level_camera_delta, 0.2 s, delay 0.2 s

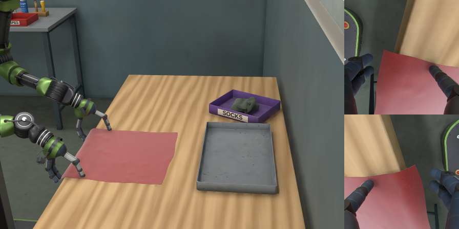R -396 881 1384, 34 94 -5, -88 33 35, 96, tips 0 -58 146, 12 56 147, -12 56 147. L -347 880 1711, 34 94 -5, 94 -33 7, 96, tips 0 57 146, 12 -56 147, -12 -56 146. Base. Camera 877, -1 43 90, 100 3 0

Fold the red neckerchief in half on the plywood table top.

R513488501500500500475t500514500i500485500m500487500 L512487496500500500474t500485500i500515500m500515500 B500500500
